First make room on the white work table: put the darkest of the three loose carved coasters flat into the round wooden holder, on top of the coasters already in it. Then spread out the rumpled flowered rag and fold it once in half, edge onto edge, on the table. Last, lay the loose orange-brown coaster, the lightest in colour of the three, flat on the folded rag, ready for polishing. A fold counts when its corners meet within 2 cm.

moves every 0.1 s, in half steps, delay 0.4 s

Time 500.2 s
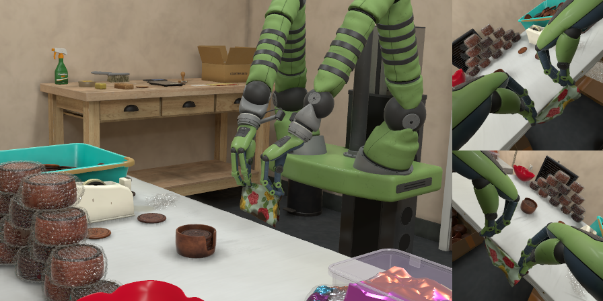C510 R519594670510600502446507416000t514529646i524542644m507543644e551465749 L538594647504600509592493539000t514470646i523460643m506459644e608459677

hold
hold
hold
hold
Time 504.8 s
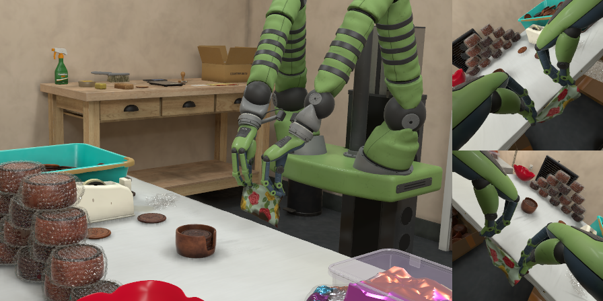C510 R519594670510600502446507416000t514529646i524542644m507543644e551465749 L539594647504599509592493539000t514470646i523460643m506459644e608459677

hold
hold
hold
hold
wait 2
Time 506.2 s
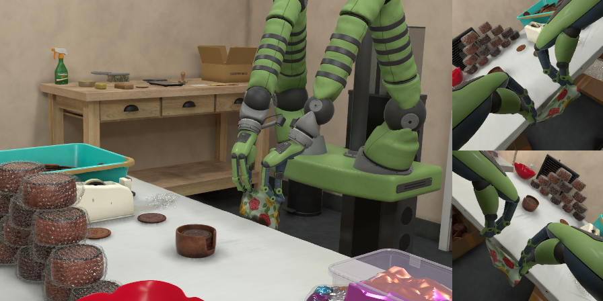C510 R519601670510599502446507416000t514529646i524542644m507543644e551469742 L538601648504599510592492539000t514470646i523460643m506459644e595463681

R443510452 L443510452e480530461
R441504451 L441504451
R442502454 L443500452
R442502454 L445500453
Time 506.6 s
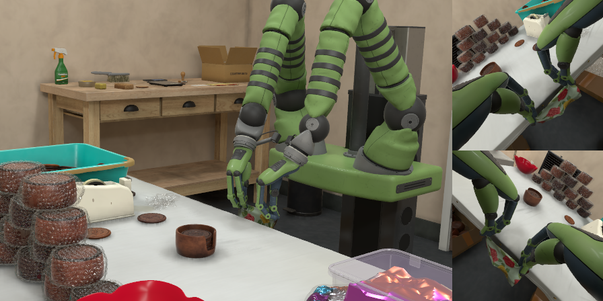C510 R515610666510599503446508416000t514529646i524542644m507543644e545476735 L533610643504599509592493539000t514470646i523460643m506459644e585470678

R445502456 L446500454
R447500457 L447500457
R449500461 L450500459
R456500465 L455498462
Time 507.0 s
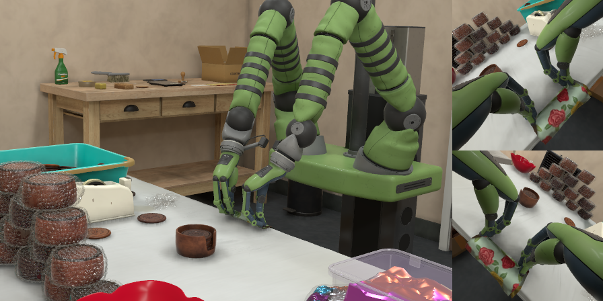C510 R505611658510599503446508416000t514529646i524542644m507543644e537480733 L524611636504599509592493539000t514470646i523460643m506459644e583474671

R468500475 L469498474
hold
hold
hold
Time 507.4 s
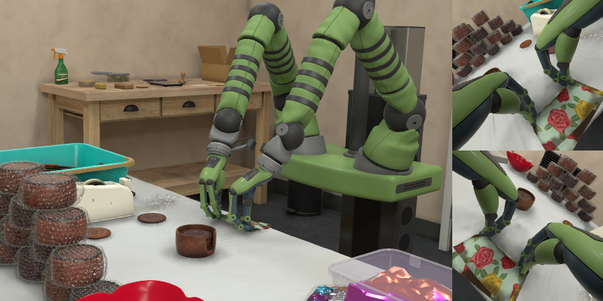C510 R497612651510599503446508416000t514529646i524542644m507543644e529485732 L516612629504599509592493539000t514470646i523460643m506459644e583478664

hold
hold
R501498503
hold
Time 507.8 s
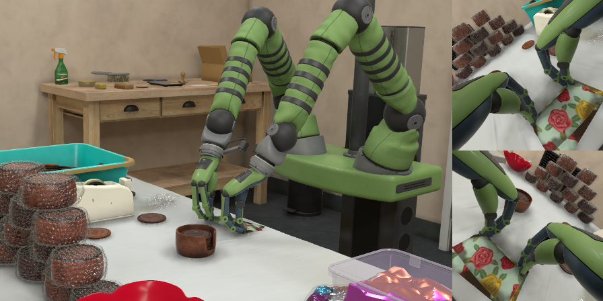C510 R494612648510599502446507416000t514529646i524542644m507543644e527486731 L513612626503600509592493539000t514470646i523460643m506459644e583479663

hold
Lt501490500i498501498m500500498
Lt501501501i500488500m500488500
Lt501510500i500480500m500485499
Lt501514500i501479500m500483500
Li500486501m500487501
Lm500493501
Lt500501500i500499500
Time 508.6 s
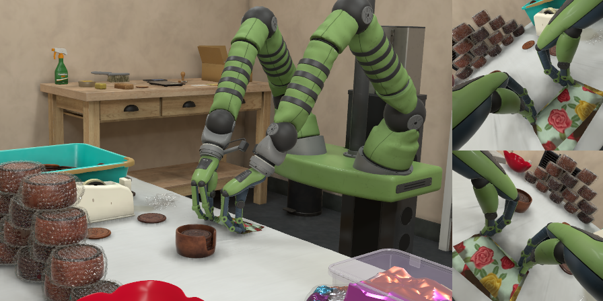C510 R494612648510600502446507416000t514529646i524542644m507543644e527486731 L513612626503600509592493539001t515469647i523454643m506452643e583479663

L501496503
L501488503497500505500e504494505
L504476505494500513500e506486516
L512472510492500521500
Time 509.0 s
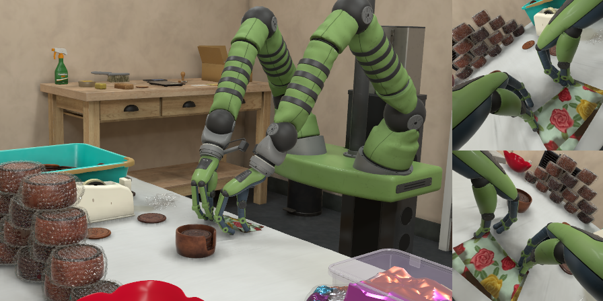C510 R494612648510600502446507416000t514529646i524542644m507543644e527486731 L513612626503600509592493539030t515482647i523436644m506437644e583479663

L521472516488500526500
L534480521486500526500
L543492525485498528500
L548502526484498525500
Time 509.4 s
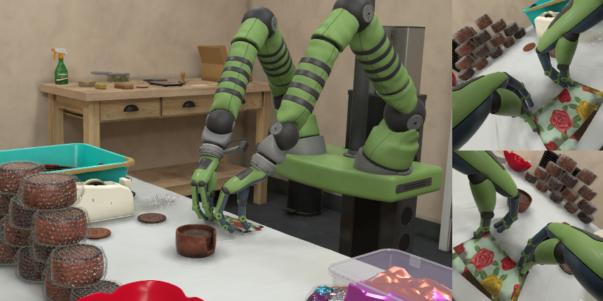C510 R494612648510600502446507416000t514529646i524542644m507543644e527486731 L513609626498600507592499539030t515482647i524436643m506437644e583477665

L548506526486498522500
L538504519490498515500
hold
hold
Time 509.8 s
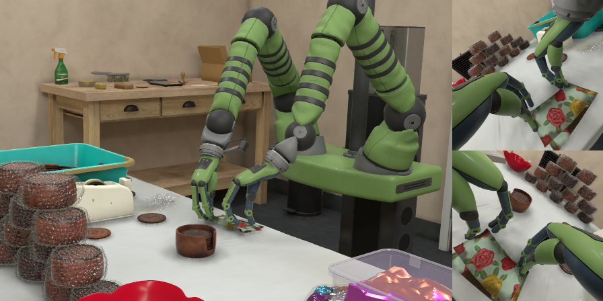C510 R494612648510599502446507416000t514529646i524542644m507543644e527487731 L519608630482598500591517538030t515482647i524436643m506437644e580475675

L502500504499500502500
hold
L501498503
hold
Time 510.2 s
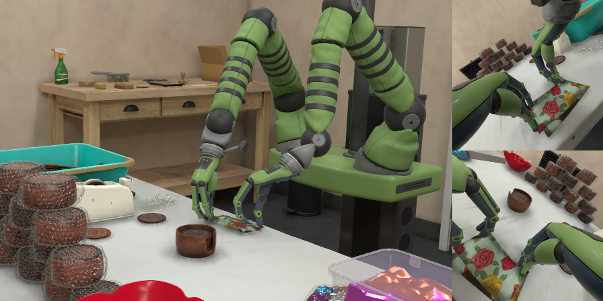C510 R494612648510600502446507416000t514529646i524542644m507543644e527487731 L522608632477597496590522538030t515482647i524436643m506437644e578475677

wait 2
L501506503
L501514503e479514503
L501516506e476516504
L505512508e482512505
L507506511e490506505
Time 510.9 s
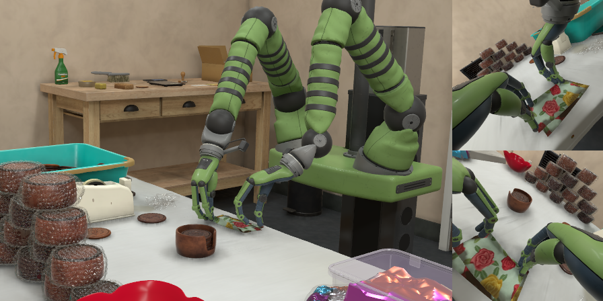C510 R494612648510600502446507416000t514529646i524542644m507543644e527487731 L522608632477597496590523538030t515482647i524436643m506437644e578475677

L508502514e494502506
L509500515e497498505
L509500515e498498506
L509496515e501496506
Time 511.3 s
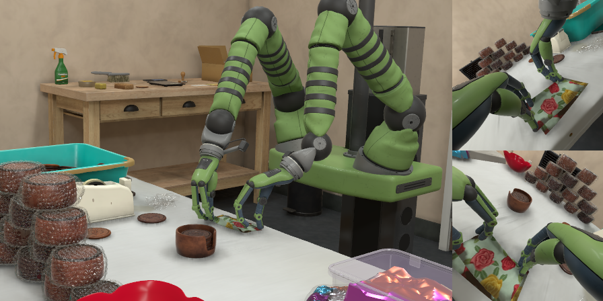C510 R494612648510600502446507416000t514529646i524542644m507543644e527487731 L523611633477597496590523538030t515481647i524436643m506437644e575477678

L507492511t500501500e506492506
L506482509t499502500
L504474505t500501500
L502476504
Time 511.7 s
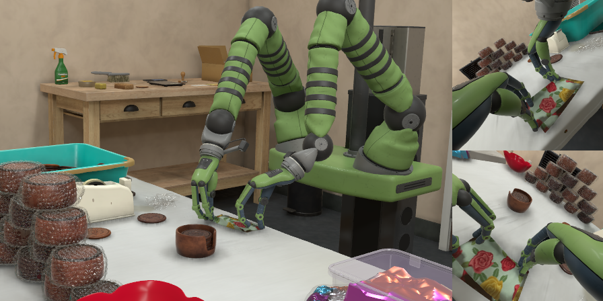C510 R494612648510600502446507416000t514529646i524542644m507543644e527487731 L524611635477597496590523538029t515481647i524436643m506437644e575476679

hold
hold
hold
hold
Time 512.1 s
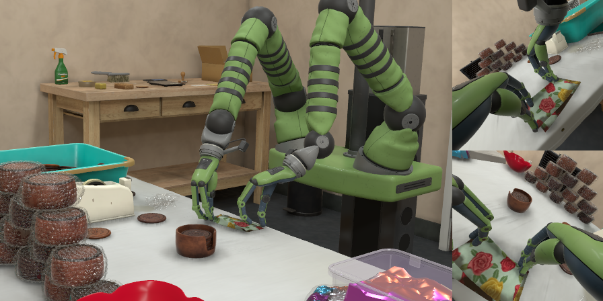C510 R494612648510600502446507416000t514529646i524542644m507543644e527486731 L525609636477597496590523538030t515482647i524436643m506437644e578474680

R497498498t501514499i497494496m499497498 L501496503
R492498495t501505500i499504498m499506499
R488498490t501495500i500515500m500515500 L499494502
R484498488t501490500i501518500m500516500
R482498487t500488500i500516501m500514501 L500494500
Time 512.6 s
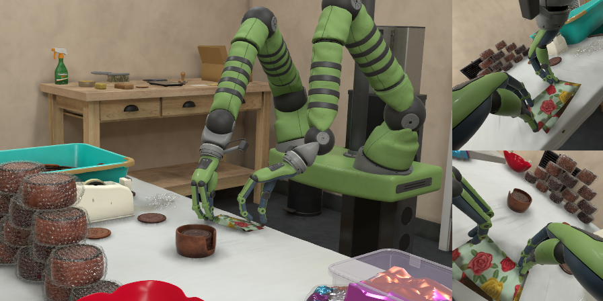C510 R494612648510600502446507416000t514529646i524542644m507543644e527487731 L525607636477597496590523538030t515482647i524436643m506437644e578473680

R481496488t500493500i499507500m500506500 L500492500499500497500
R482482495t500497500i499502500m500502500 L495484490504500490500
R483464504 L488474478508500479500
R486448510499500502500 L484468469513500473500
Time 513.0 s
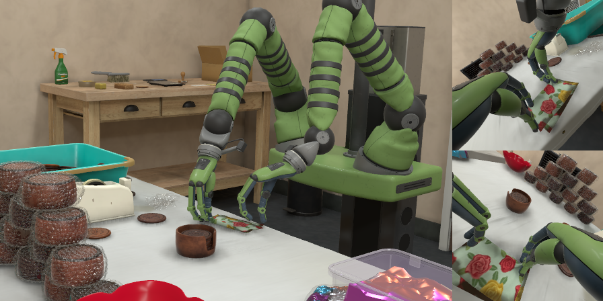C510 R492612647510599502446507416018t515525646i524557643m506558643e525488731 L524607636477597496590523538030t515482647i524436643m506437644e579473680

R489442517501500503500 L483464463513500468500
R492448516 L488466464511500471500e576492425
R494460513 L490472470508500479500e567500429
R496472510 L491476473504500486500
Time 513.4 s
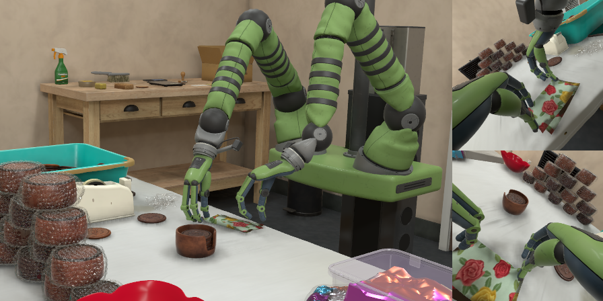C510 R489609646510600502446507416026t515521647i523562643m506562643e523487733 L524605634483599499591516538030t515482647i524436643m506437644e584470677

R497478508 L491480477501500491500
R497480508 L491480480502500494500e513504480
R497480508 L492484486503500492500e495504497
R497484508 L496490491503498492500e491504504
